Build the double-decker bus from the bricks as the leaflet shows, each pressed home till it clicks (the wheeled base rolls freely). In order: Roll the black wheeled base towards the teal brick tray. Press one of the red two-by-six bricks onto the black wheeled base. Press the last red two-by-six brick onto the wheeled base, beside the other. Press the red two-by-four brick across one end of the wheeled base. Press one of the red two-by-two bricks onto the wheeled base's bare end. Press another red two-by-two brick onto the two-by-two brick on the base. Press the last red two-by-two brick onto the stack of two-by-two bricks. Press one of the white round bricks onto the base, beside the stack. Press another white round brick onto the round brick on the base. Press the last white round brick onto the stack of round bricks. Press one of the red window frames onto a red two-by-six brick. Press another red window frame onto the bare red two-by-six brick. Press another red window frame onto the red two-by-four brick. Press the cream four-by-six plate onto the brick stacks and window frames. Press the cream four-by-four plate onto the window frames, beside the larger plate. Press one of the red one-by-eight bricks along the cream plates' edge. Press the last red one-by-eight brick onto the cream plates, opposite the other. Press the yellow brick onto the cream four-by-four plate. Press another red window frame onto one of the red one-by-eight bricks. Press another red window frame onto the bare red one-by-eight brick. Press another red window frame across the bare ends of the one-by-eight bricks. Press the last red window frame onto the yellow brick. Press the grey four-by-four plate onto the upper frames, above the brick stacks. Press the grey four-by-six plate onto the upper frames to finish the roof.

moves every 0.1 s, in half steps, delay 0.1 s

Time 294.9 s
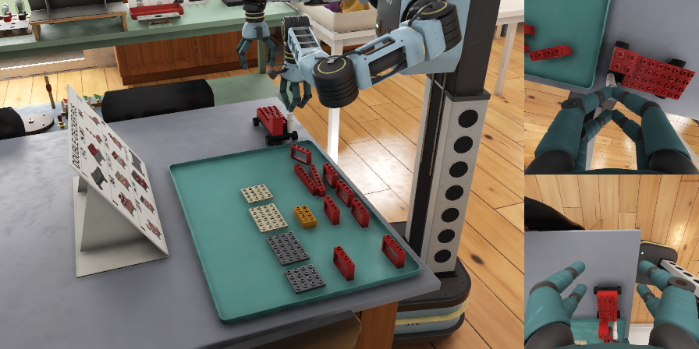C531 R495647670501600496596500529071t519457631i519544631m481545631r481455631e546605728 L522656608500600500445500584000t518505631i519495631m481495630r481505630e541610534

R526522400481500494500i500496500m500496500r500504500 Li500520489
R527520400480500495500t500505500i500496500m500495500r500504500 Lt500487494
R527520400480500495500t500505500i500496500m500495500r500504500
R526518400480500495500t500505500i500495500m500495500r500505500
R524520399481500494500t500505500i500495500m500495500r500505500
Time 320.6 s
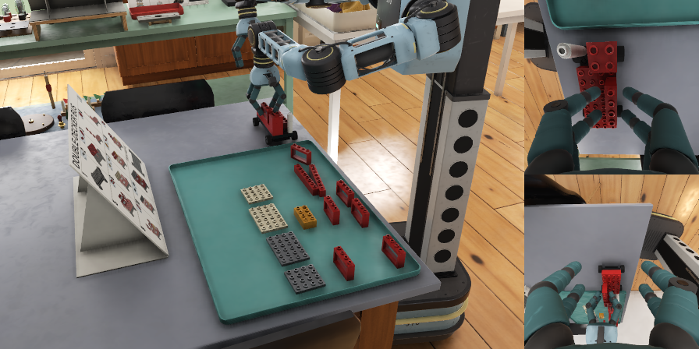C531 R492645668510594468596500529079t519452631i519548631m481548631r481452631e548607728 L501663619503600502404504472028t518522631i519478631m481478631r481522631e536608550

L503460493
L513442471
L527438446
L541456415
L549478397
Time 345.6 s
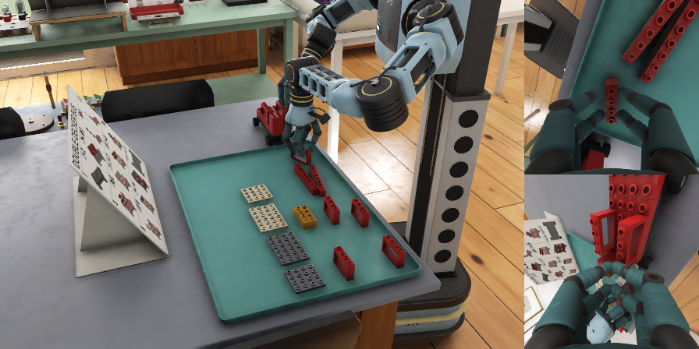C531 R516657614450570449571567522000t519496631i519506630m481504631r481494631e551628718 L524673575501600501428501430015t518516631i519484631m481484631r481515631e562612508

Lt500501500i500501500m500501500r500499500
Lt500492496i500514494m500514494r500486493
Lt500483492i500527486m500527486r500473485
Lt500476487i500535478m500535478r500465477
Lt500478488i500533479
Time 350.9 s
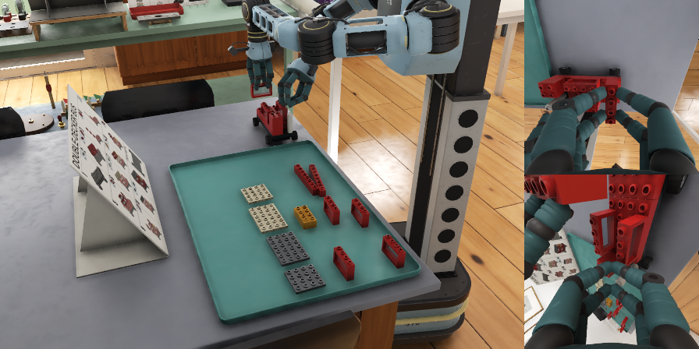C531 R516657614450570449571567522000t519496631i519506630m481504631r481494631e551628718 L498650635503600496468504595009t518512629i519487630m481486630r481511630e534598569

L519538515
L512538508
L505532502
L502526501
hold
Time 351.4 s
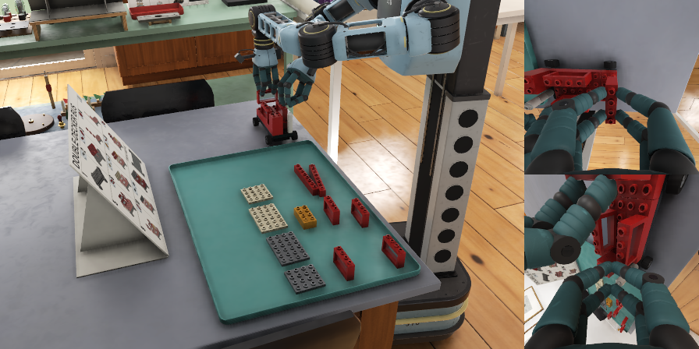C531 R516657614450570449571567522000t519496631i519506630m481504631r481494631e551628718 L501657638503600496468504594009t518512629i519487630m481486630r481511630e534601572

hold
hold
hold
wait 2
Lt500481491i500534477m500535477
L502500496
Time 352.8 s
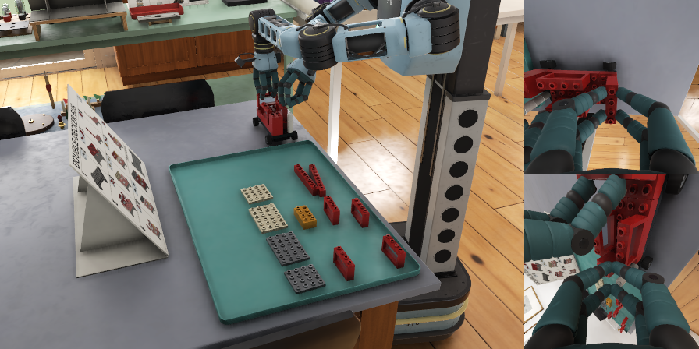C531 R516657614450570449571567522000t519496631i519506630m481504631r481494631e551628718 L501660638503600497467504594009t518512630i519487630m481487630r481512630e535602571

hold
L501504498
hold
L503504499
L503504499
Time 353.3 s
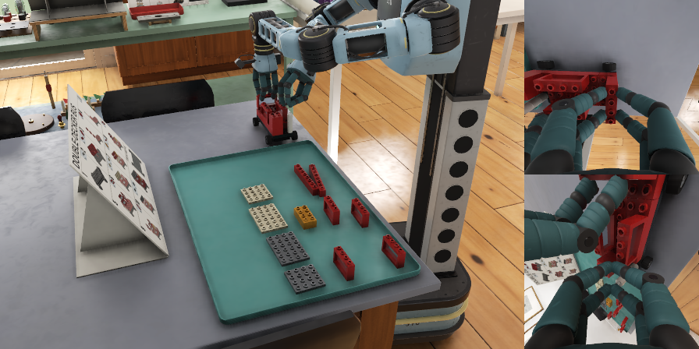C531 R516657614450570449571567522000t519496631i519506630m481504631r481494631e551628718 L501661638502600498467502594009t518512630i519487630m481487630r481512630e535603570

L503504497
L502504496
L502504496
L501498498
hold
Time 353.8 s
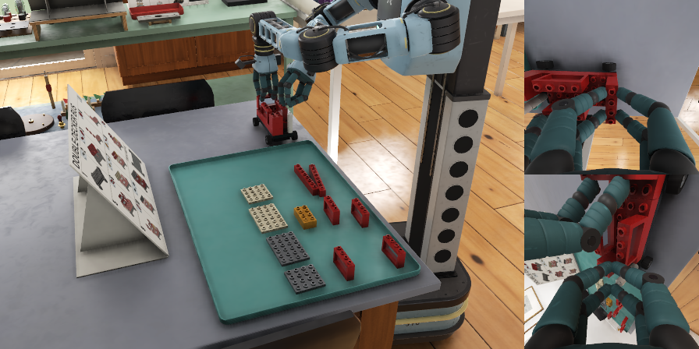C531 R516657614450570449571567522000t519496631i519506630m481504631r481494631e551628718 L501661638502600498467502594009t518512630i519487630m481487630r481512630e535603570

hold
hold
hold
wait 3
L503500499501502503500
hold
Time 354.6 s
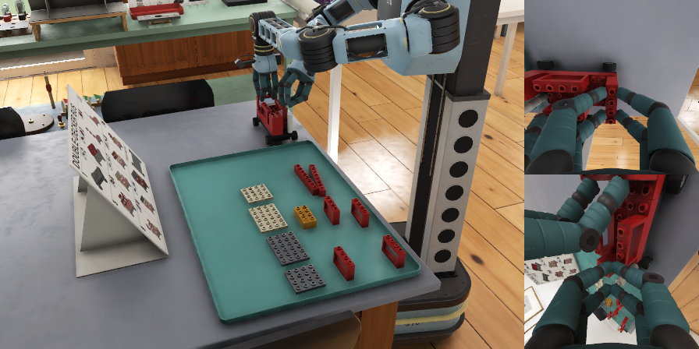C531 R516657614450570449571567522000t519496631i519506630m481504631r481494631e551628718 L501661638502600498467502594009t518513630i519487630m481487630r481512630e535603570

L501500498
L501502498500500500500
hold
L503504499
hold
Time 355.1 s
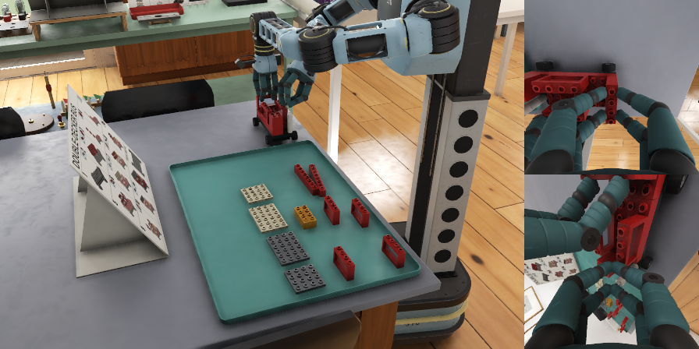C531 R516657614450570449571567522000t519496631i519506630m481504631r481494631e551628718 L501661638501600498467502594009t518512630i519487630m481487630r481512630e535603570

L503506499
L501498498
hold
hold
hold
hold
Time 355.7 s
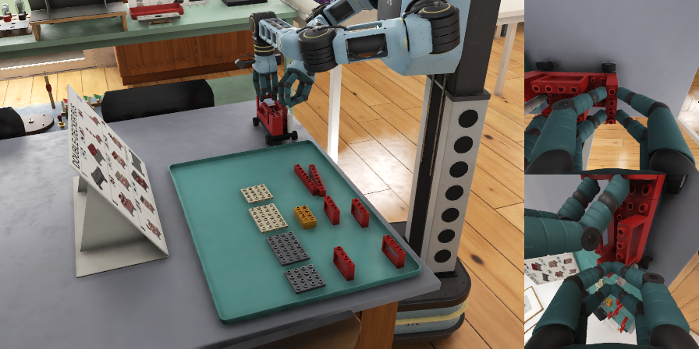C531 R516657614450570449571567522000t519496631i519506630m481504631r481494631e551628718 L501661638501600498467502594009t518512630i519487630m481487630r481512630e535603570

hold
L503500499
L503506499
L503512499
L503516499
L503518499
R501504498
hold
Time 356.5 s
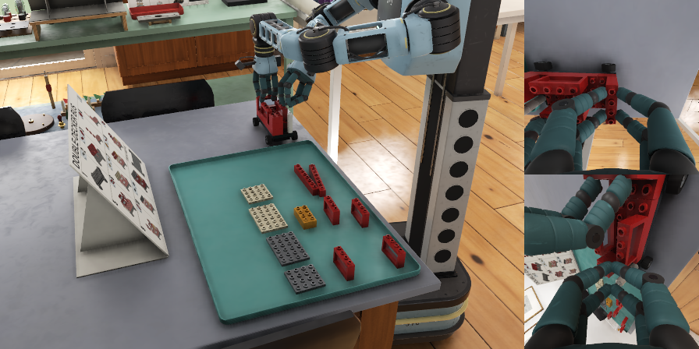C531 R516657614450570449571567522000t519496631i519506630m481504631r481494631e551628718 L501662638501600498467502594009t518512630i519488630m481487630r481512630e535604570

L503512499
L503514499
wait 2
Lt500478488i500532479m500533479
L503516499
hold
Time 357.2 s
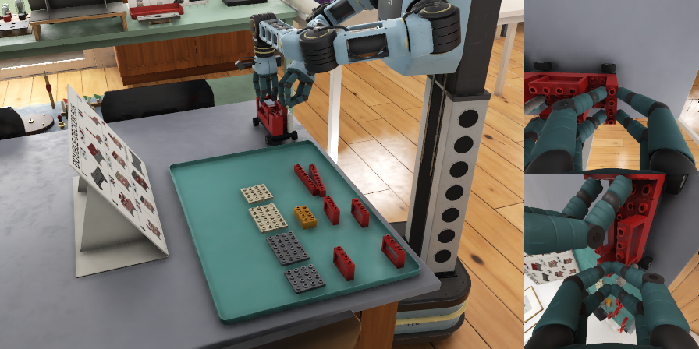C531 R516657614450570449571567522000t519496631i519506630m481504631r481494631e551628718 L501662638501600498467502594009t518512630i519488630m481487630r481512630e535604570

hold
L501504498
L501506498
L501504498
L503502499t500484492i500526486m500526486r500474485
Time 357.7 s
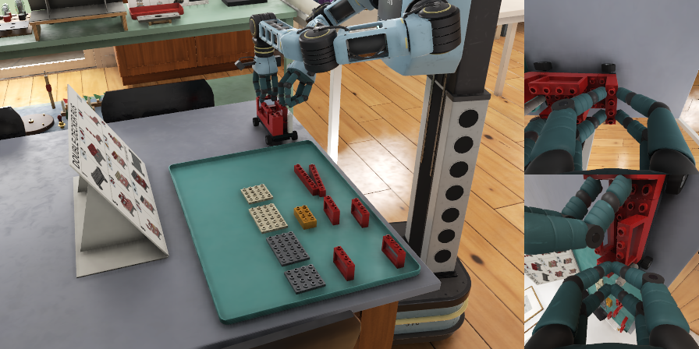C531 R516657614450570449571567522000t519496631i519506630m481504631r481494631e551628718 L501662638501600498467502595008t518512629i519487630m481487630r481511630e535604570

Lt500494498i500509496m500509496r500490496
Lt500501500i500499500m500499500r500501500
Lt500503500i500497500m500497500r500503500
Lt500504500i500496500m500496500r500504500
Lt500503500r500503500
hold
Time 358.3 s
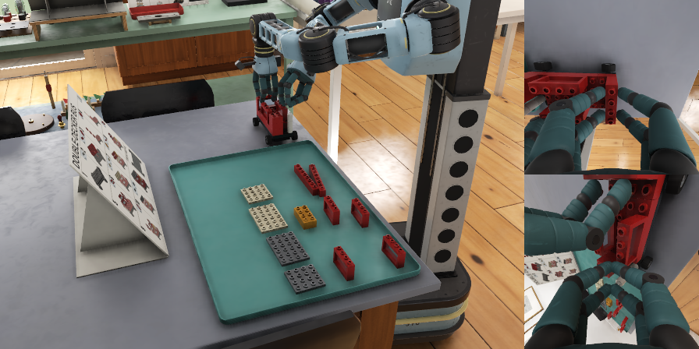C531 R516657614450570449571567522000t519496631i519506630m481504631r481494631e551628718 L501662638501600498467502594015t518515630i519484630m481483630r481515631e535604570

Lt500502500i500498500m500498500r500504500
Lt500503501i500498501r500504501
Li500497500m500498500r500504500
Lt500502501i500498500
Li500498500
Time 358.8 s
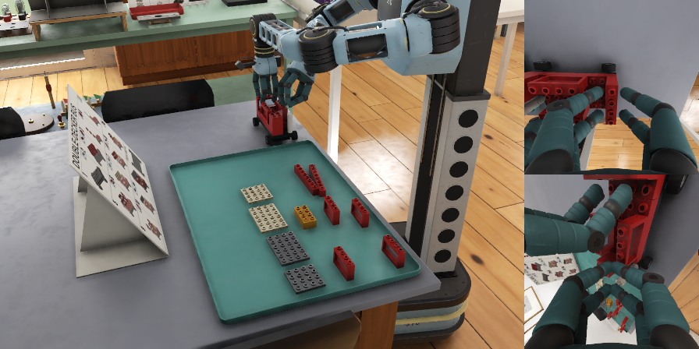C531 R516657614450570449571567522000t519496631i519506630m481504631r481494631e551628718 L501663638501600498467502594023t518520631i519480631m481480630r481520631e535604570

Lt500501500r500501500
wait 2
Rt500519489i500474484m500472482r500528482 L501488498
Rt500523485i500468477m500467475r500534475 L501474498
Rt500524485m500466474r500534474 L501460498
L498452495
Rr500534474 L478448475
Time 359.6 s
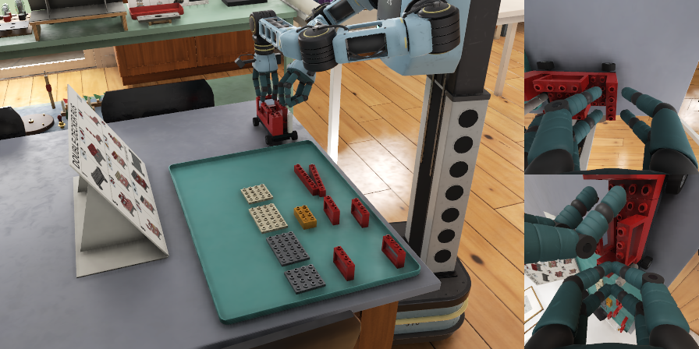C531 R516657614450570449571567522000t519496630i519505630m481504631r481494631e551628718 L501660638501600498467502595025t518521631i519479631m481479630r481521631e534602570

L457450454
L437462434
L430476422
L439490411
L457498401
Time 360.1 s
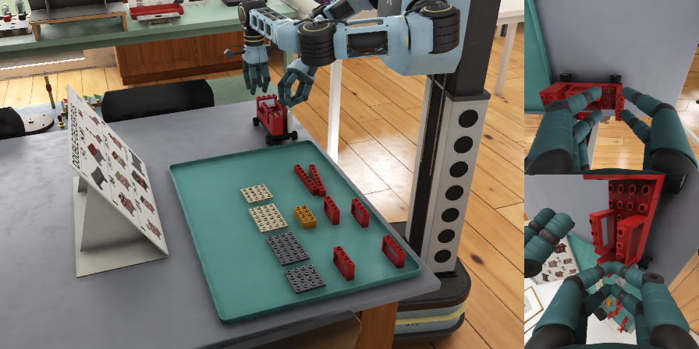C531 R516657614450570449571567522000t519496630i519505630m481504631r481494631e551628718 L493651630502600498467502594025t518521631i519479631m481479630r481521631e533598566

L482506395500494500500
L498510392500486500500
L511514389500474500500
L515514388500464500500
L517514389500456500500
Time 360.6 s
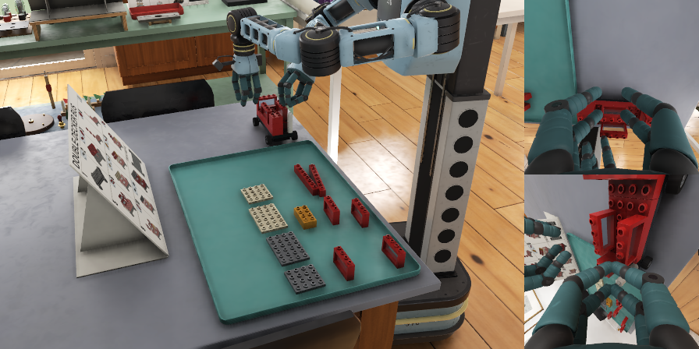C531 R516657614450570449571567522000t519496630i519505630m481504631r481494631e551628718 L488652609501600499462501592025t518521631i519479631m481479630r481521631e534598549

L517512389498454499500
L518512387498452499500
R501502498 L519510386499452497500t500507500i500493500m500493500r500507500
R501486498 L518512383501452498500t500519500i500481500m500481500r500519500
R499468502501500498500 L518512383501452498500t500523500i500477500m500477500r500523500
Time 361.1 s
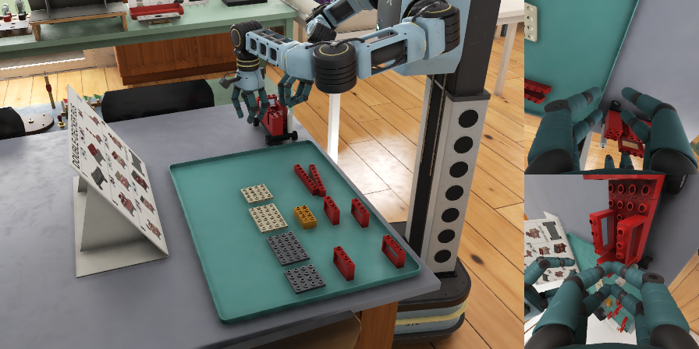C531 R516657614450570449571567522000t519496630i519505630m481504631r481494631e551628718 L491654587501600499435501576027t518522631i519478631m481478630r481522631e540600529

R491444516504500491500i500468476 L517512385498452499500m500481500
R481432537507500479500 L519508386498452499500m500489500
R468440562511500470500 L520508388498452499500
R458456582512498464500 L519508390500452500500i500498500r500502500
R453472595514498460500 L518508392500452500500
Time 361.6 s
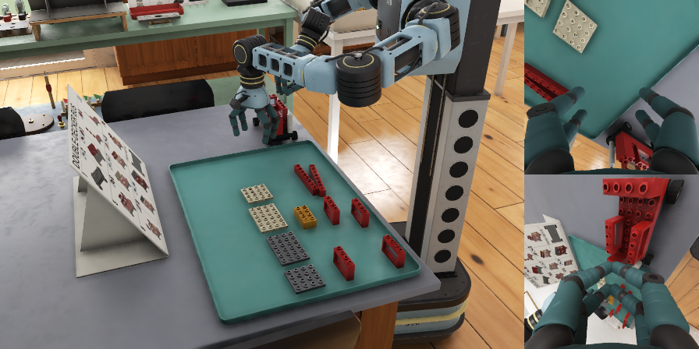C531 R513648618456576451577560524000t519496630i519506630m481504631r481494631e547622720 L494657564501600500414501550072t518544631i519456631m481456631r481544631e551601514

R449482602513500457500 L520508393498452499500
R450488605513500457500 L521510391498452499500
R450492605513500457500t500522486i500468477m500467475r500533475 L521512391498452499500
R451496603514500458500t500508494i500482489m500482488r500519488 L519512390500452500500
R453500604514500458500t500479502i500515501m500516501r500486501 L519510390500452500500
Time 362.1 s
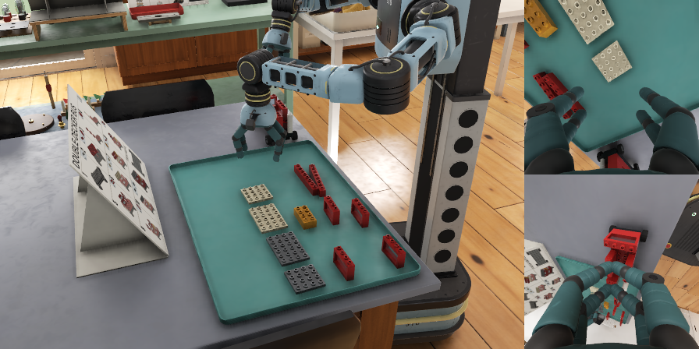C531 R504645638480589459590533528000t519496630i519506630m481504631r481494631e550612728 L497659542501600501402501519073t518545631i519455631m481455631r481545631e563600503

R452502606514500458500t500459501i500536502m500541501r500466501 L517510389500452500500
R455504605514500460500t500462502i500542502m500539502r500460501 L515510388497454501500
R459502596510500467500t500472499i500533500m500533499r500467499 L515518388498454499500
R466502581508500477500m500517498r500482498 L515526395498456499500
R474502563t500495499r500492499 L513538418498466499500
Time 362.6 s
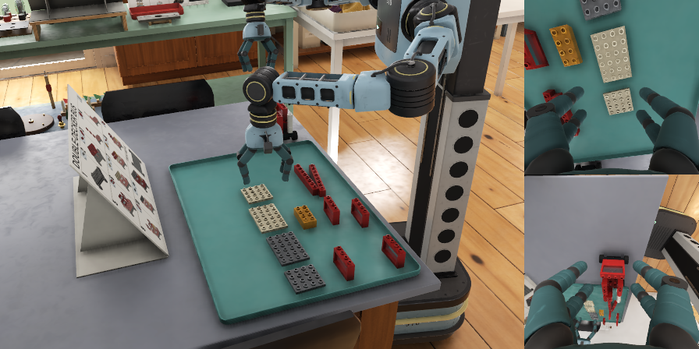C531 R495645659506594467595505530068t519457632i519541632m481540633r481460632e548609728 L500661520501600501401501485073t518545631i519455631m481455631r481545631e573599497

R481504546 L510548443497478501500
R489502528 L507548470
L504540486499496502500
R499500506 L502524496
hold
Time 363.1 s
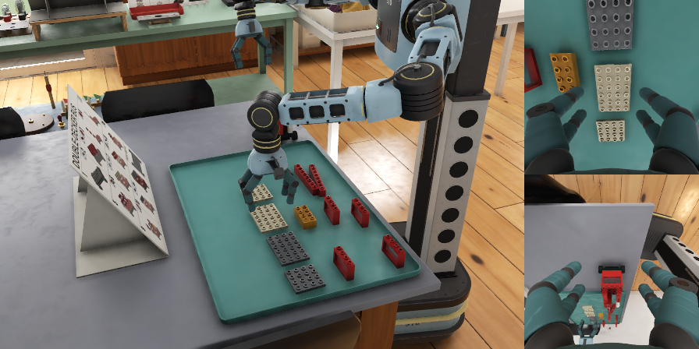C531 R491645668511594468595499530080t519452631i519548631m481548631r481452631e547608728 L501670508501600501405501470073t518545631i519455631m481455631r481545631e576601497

hold
L502500501
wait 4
L503498503
hold
hold
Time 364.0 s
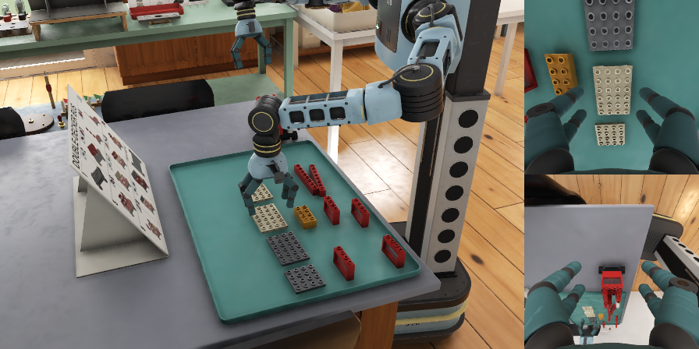C531 R491646668511594469595499530080t519452631i519548631m481548631r481452631e547608728 L501672508501600501405501470073t518545631i519455631m481455631r481545631e576601497

hold
L498512499500496500500
L496526498500492500500
L496536498
L498538499500494500500
L500534500
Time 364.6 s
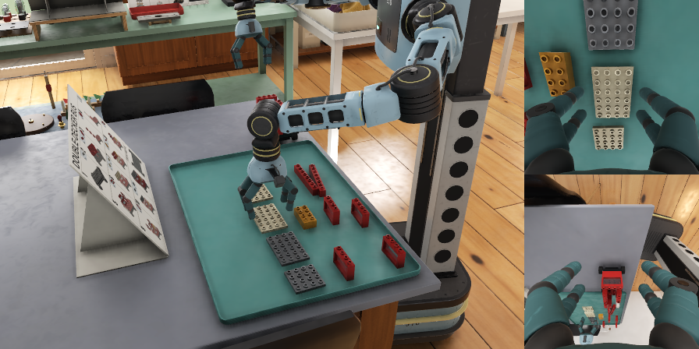C531 R491646668511594469595499530080t519452631i519548631m481548631r481452631e547608728 L501675508501600501406501467073t518545631i519455631m481455631r481545631e575603497

L502528501
L502518501
hold
hold
hold
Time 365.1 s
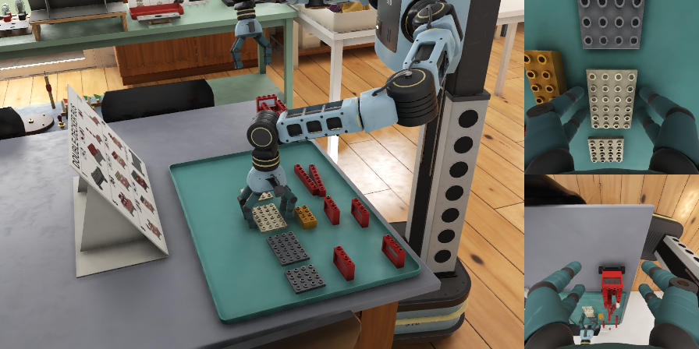C531 R491646668511594469595499530080t519452631i519548631m481548631r481452631e547608728 L500680508501600501406501466073t518545631i519455631m481455631r481545631e574605498

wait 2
L502498501t500494500i500506500m500506500r500495500
L502498501498502499500
Lr500495500
Lt500494500i500505500m500505500r500495500
L502498501500500500500i500505500m500505500r500495500
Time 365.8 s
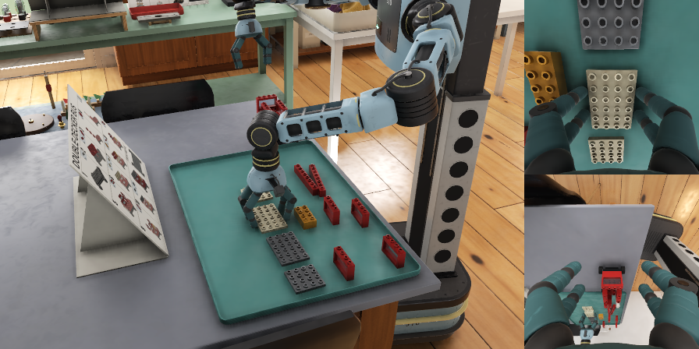C531 R491646668511594469595499530080t519452631i519548631m481548631r481452631e547608728 L500680508501600500406501466062t518539631i519460631m481460631r481541631e574605498

Lt500499500i500501500m500501500r500499500
Lt500496500i500508500m500507500r500494500
Lt500495500i500509500m500509500r500492500
Lt500493499i500510499m500510499r500491499
hold
Lm500508499
Lt500495500
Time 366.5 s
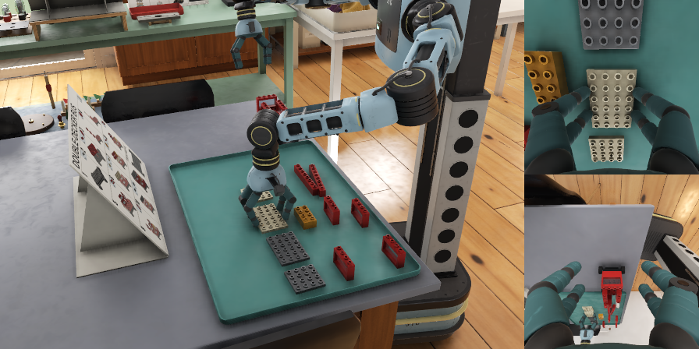C531 R491646668511594469595499530080t519452631i519548631m481548631r481452631e547608728 L501680508501600500406501466055t518535631i519464631m481464631r481536631e574604498

hold
hold
hold
hold
Lr500494500
Lt500496500
Li500506500m500506500r500495500
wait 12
L503504499
L503506499t500497500r500496500
L503508499
hold
L502510501t500496499i500507499m500507499r500494499
Li500508499
hold
Lt500495500
hold
Lr500493500
hold
L503510499
hold
hold
L500500500
hold
hold
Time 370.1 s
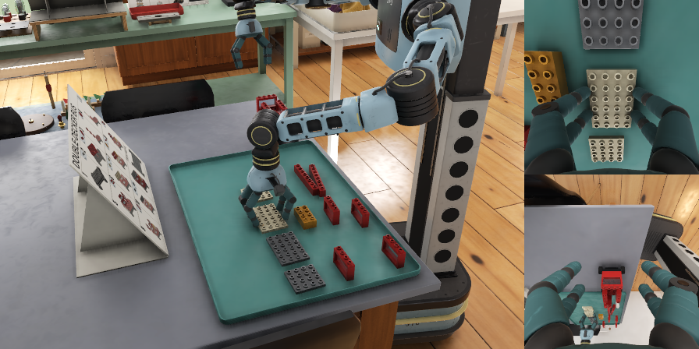C531 R491646668511594469595499530080t519452631i519548631m481548631r481452631e547608728 L500680508501600500406501466054t518535631i519464631m481464631r481536631e574605498

hold
L502498501
Lt500497500i500507500r500495500
hold
Lt500494499i500509499m500509499r500492499
hold
L502500501r500492499
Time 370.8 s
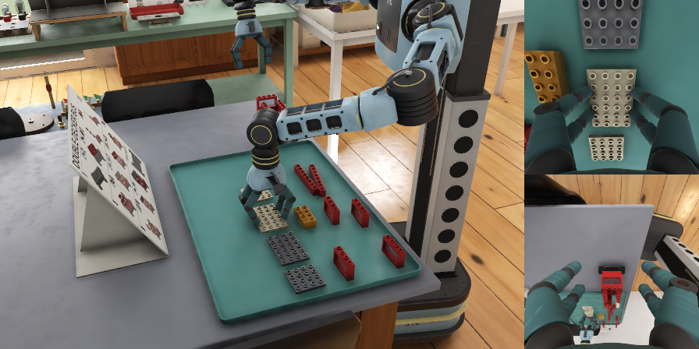C531 R491646668511594469595499530080t519452631i519548631m481548631r481452631e547608728 L500679508501600500406501466049t518532630i519467631m481467631r481534631e574604498

hold
Li500508499r500492499
hold
Lt500498500i500505499m500504499r500495499
Lt500499500i500501500m500501500r500499500
Lt500502500i500498500m500498500r500502500
Lt500504500i500496500m500496500r500504500
Lt500509500i500492500m500492500r500508500
Lt500511500i500491500m500491500r500509500
Lm500493500r500506500
Lt500503500i500497500m500497500r500502500
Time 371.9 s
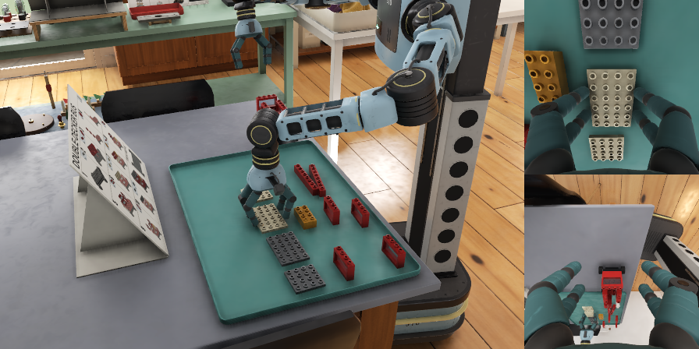C531 R491646668511594469595499530080t519452631i519548631m481548631r481452631e547608728 L500679508501600500406501466061t518539630i519461631m481461631r481540631e574604498

Lt501500501
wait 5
Lt500495500i500506500m500506500r500495500
hold
Lt500495500r500495500
Lt500499500
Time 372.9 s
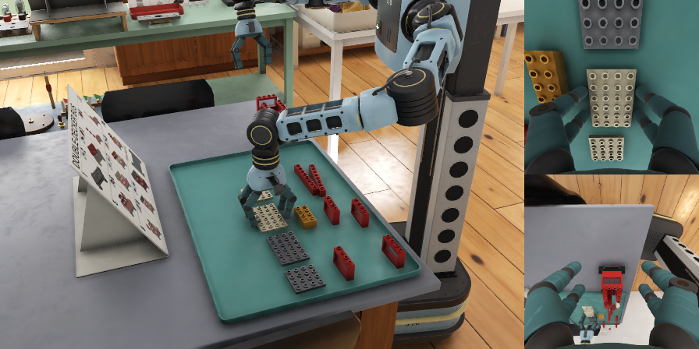C531 R491646668511594469595499530080t519452631i519548631m481548631r481452631e547608728 L500679508501600500406501466061t519538631i519461631m481462631r481539631e574604498

Lt500494499i500509499m500509499r500491499
Lt500498500i500503500m500503500r500498500
Lt500494499i500509499m500509499r500492499
hold
Lt500494499i500509499m500509499r500491499
hold
Lt500497500i500505500m500505500r500494500
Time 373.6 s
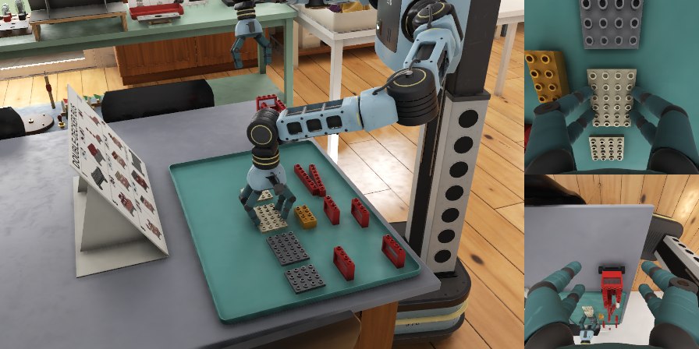C531 R491646668511594469595499530080t519452631i519548631m481548631r481452631e547608728 L501679508501600500406501466048t519532630i519468631m481468630r481533631e574604498

Lt500498500i500503500m500503500r500496500
Lt500499500i500502500m500502500r500497500
Lt500500501i500502500m500502500r500498500
Li500501500m500501500
Lr500499500
hold
Li500501500m500501500r500499500
hold
Lt500501500
Li500501500m500501500r500499500
Lt499500500r500499500
Lt500501500i500499500m500499500r500501500
Lt500503500i500497500m500497500r500503500
Lt500505500i500495500m500495500r500505500
Lt500510500i500490500m500490500r500510500
Lt500509500i500489500m500489500r500508500
Lt500505500i500494500m500493500r500504500
Li500498500m500498500r500501500
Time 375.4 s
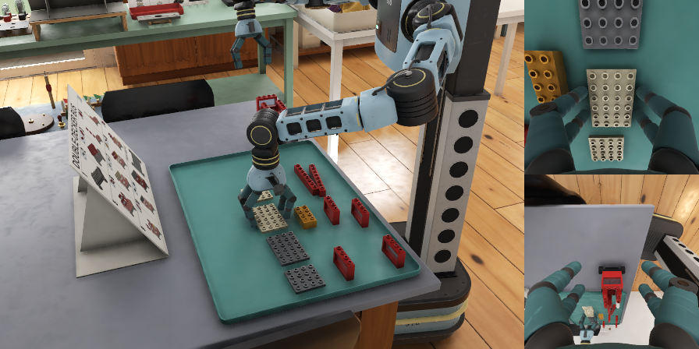C531 R491646668511594469595499530080t519452631i519548631m481548631r481452631e547608728 L500680508501600500406501466067t519542631i519458631m481459631r481542631e574604498

Li500501500
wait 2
L503502499
L503510499
L503516497499498502500
L503514499
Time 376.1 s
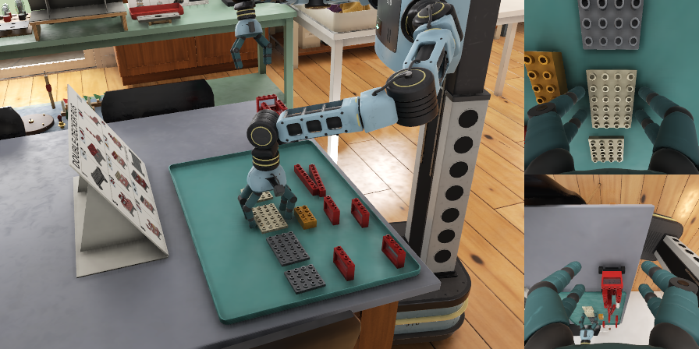C531 R491646668511594469595499530080t519452631i519548631m481548631r481452631e547608728 L500680508501600500406501466070t519544631i519457631m481456631r481543631e574604498

L502498501500500500500
L502498501
Lt500499500
hold
hold
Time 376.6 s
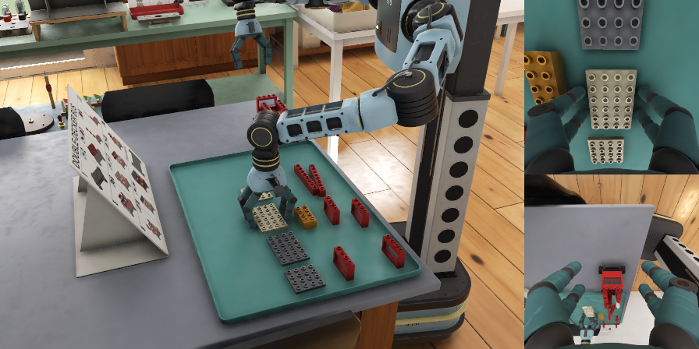C531 R491646668511594469595499530080t519452631i519548631m481548631r481452631e547608728 L500680508501600500406501466070t519543631i519457631m481457631r481543631e574605498

hold
hold
L503500499
L503502499
L503504499
L502506501
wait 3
Lt500495500i500505500m500506500r500495500
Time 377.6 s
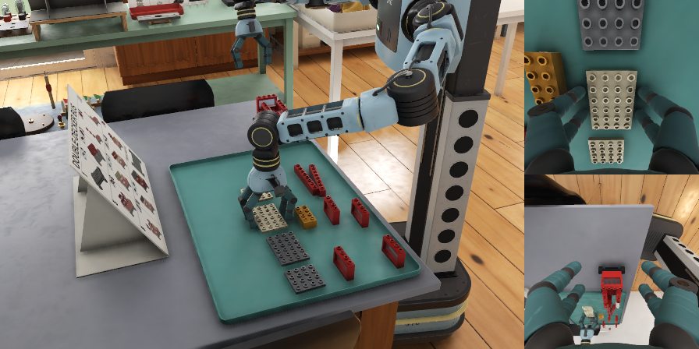C531 R491646668511594469595499530080t519452631i519548631m481548631r481452631e547608728 L501680508501600500406501466069t519543631i519457631m481457631r481543631e574605498

L503504499
hold
Lt500495500i500505500m500506500r500495500
Lt500497500i500505500r500495500
Lt500492499i500512499m500512499r500489499
Lt500489499i500518498m500518498r500483498
L502504501t500489499r500483498
Lt500495500i500508500m500508500r500491500
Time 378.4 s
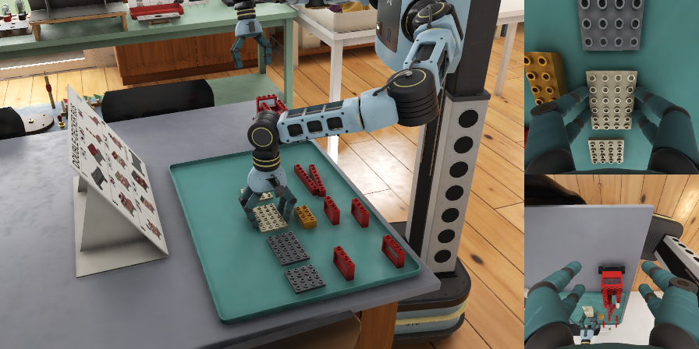C531 R491646668511594469595499530080t519452631i519548631m481548631r481452631e547608728 L501680507501600500406501466057t519537631i519463631m481463631r481537631e574605498

Lt500497500i500506500m500506500r500493500
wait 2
L502502501
Lm500505500r500494500
Li500505500r500495500
L504500502t500498500
L504498502m500504500
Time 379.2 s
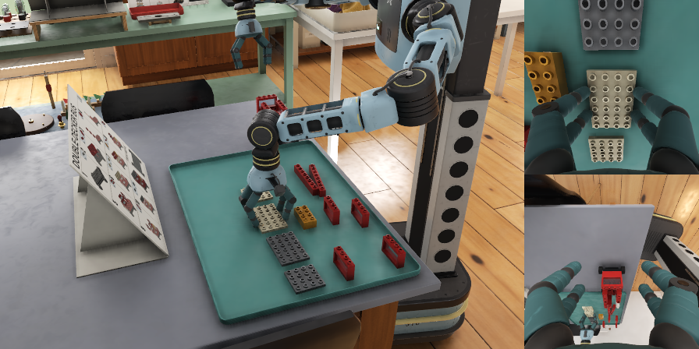C531 R491646668511594469595499530080t519452631i519548631m481548631r481452631e547608728 L501680508501600500406501466056t519536631i519464631m481464631r481536631e574604498

L502494501i500504500
L502492501
L502490501
L502492501t500496500i500505500m500505500r500495500
Lt500498500i500503500m500502500r500498500
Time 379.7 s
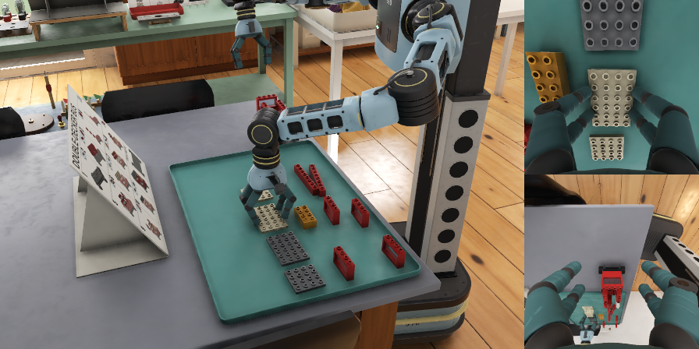C531 R491646668511594469595499530080t519452631i519548631m481548631r481452631e547608728 L501679508501600500406501466051t519534631i519467631m481467631r481533631e574604498

Lt500499500i500501500
Lt500498500i500502500m500502500r500498500
Lt500501500i500499500m500498500r500502500
Li500498500
Lt500502500r500503500
Lm500498500
Lt500505500i500495500m500495500r500505500
Lt500504500m500495500
Lr500504500
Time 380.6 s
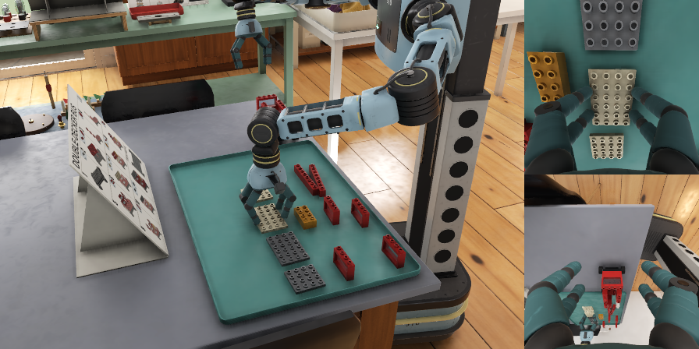C531 R491646668511594469595499530080t519452631i519548631m481548631r481452631e547608728 L501678508501600500406501466052t519535631i519466631m481466631r481534631e575604498

hold
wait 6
L502500501501500503500
L502502501
L503504499
L503504499
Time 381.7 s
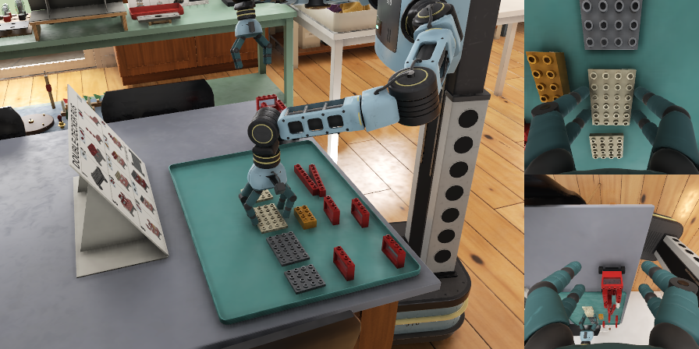C531 R491646668511594469595499530080t519452631i519548631m481548631r481452631e547608728 L501679508500600501406500466059t519538631i519463631m481462631r481538631e575604498

L503504499500502500500
hold
L502502501
L502502501
L502504501
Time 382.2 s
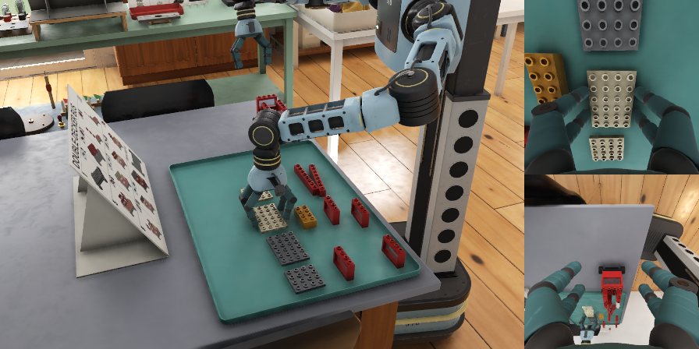C531 R491646668511594469595499530080t519452631i519548631m481548631r481452631e547608728 L501679507500600501406500467059t519538631i519463631m481462631r481538631e575604498

hold
L502504501
hold
L502504501
L502504501
hold
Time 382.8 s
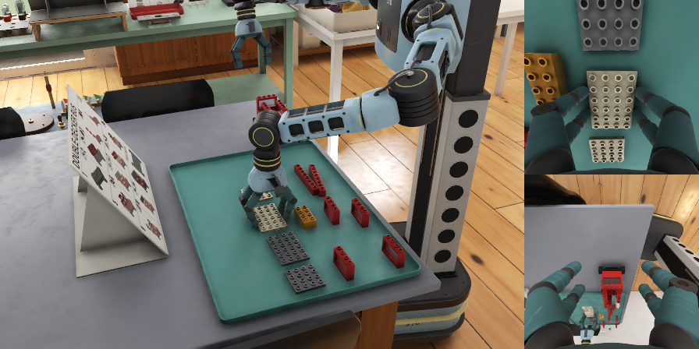C531 R491646668511594469595499530080t519452631i519548631m481548631r481452631e547608728 L501680507500600501406500467060t519538631i519462631m481462631r481538631e575604498

hold
L502502501
L502498501
L502496501
L502492501
L502490501
L502488501
hold
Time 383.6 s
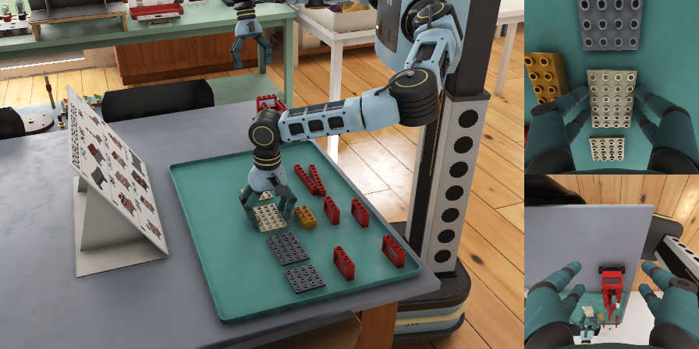C531 R491646668511594469595499530080t519452631i519548631m481548631r481452631e547608728 L501679508500600501406500467060t519538631i519462631m481462631r481538631e575604498

hold
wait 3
L502502501498500499500
hold
L501504503
L501504503
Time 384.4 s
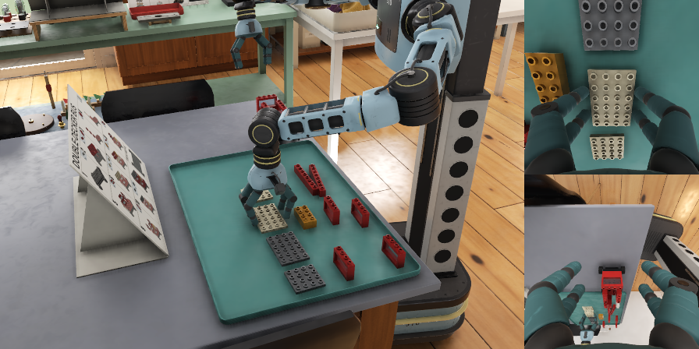C531 R491646668511594469595499530080t519452631i519548631m481548631r481452631e547608728 L501679507500600500406500467060t519538631i519462631m481462631r481538631e575604498

L501506503
L502506501
L502506501
hold
L500506500
